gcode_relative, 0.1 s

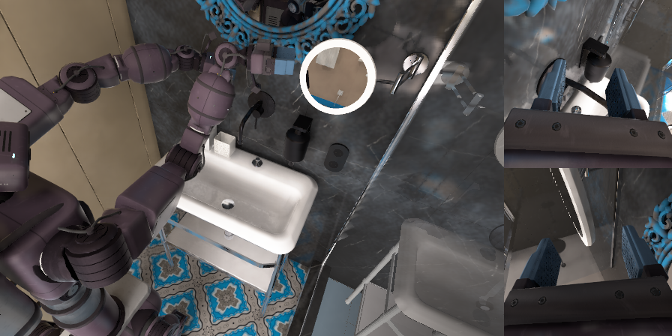R 688 -397 1511, 31 -95 5, 95 30 -7, 75. L 823 -148 1350, 43 -88 -20, -90 -44 0, 50. Camera -47 -605 1866, 64 25 -72, 43 -90 7

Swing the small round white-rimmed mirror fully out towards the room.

T1 G91 G1 X7.0 Y-18.3 Z1.0 A0.0 B0.0 C-3.6 S51.2
T2 G91 G1 X0.0 Y-0.6 Z0.0
